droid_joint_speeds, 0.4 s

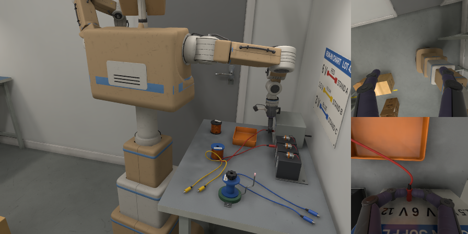R joints 77 67 -103 84 -65 -6 99, 338 -515 38, 1 -5 -100, 99 14 1, 7, tips 0 -12 129, 0 11 130. L joints -21 144 21 114 -55 39 -122, 342 376 323, 0 0 -100, 0 -100 0, 126, tips 0 75 146, 0 -74 147. Torso joints 605. Base. Camera -893 -613 604, 82 42 -39, 45 -89 -1

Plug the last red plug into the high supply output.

[0.13, 0.25, 0.09, 0.45, -0.24, -0.08, 0.19, 0.88, 0.000, -0.010, 0.001, 0.000, 0.008, 0.001, 0.01, 0.00, 0.00, 0.01, 0.00, 0.00, 0.00, 0.00, 0.000, 0.000, 0.000, 0.000, 0.000, 0.000, 0.000, 0.000, 0.000, 0.000]
